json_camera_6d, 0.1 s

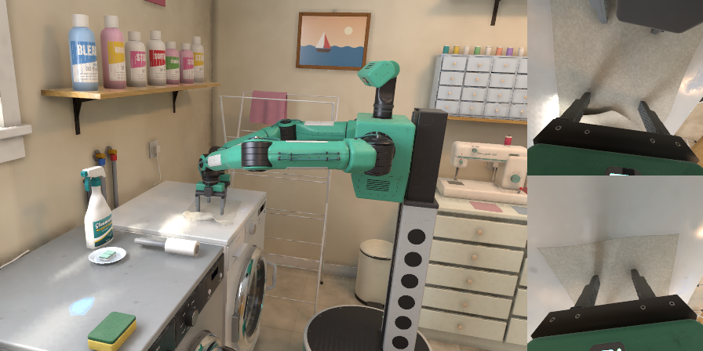R -211 112 1749, -6 99 14, 99 7 -8, 59. L -222 147 1628, -4 96 27, 99 7 -9, 90. Camera 603, 4 -96 -27
{"right": {"position": [-0.211, 0.112, 1.749], "rotation": [0.090, -0.130, 0.987, 0.994, 0.070, -0.082], "gripper": 0.059}, "left": {"position": [-0.222, 0.147, 1.628], "rotation": [0.105, -0.263, 0.959, 0.994, 0.070, -0.089], "gripper": 0.090}}

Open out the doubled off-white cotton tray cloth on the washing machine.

{"right": {"position": [-0.211, 0.118, 1.751], "rotation": [0.090, -0.129, 0.988, 0.994, 0.071, -0.081], "gripper": 0.059}, "left": {"position": [-0.223, 0.151, 1.629], "rotation": [0.105, -0.262, 0.959, 0.994, 0.070, -0.090], "gripper": 0.090}}
